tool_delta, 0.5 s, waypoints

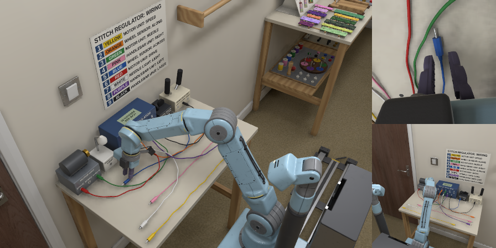R -226 1050 860, -15 97 -19, -77 1 64, 20. Base. Camera 1939, 0 67 74, 100 1 0

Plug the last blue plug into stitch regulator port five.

R499500525499501500500 B500500500
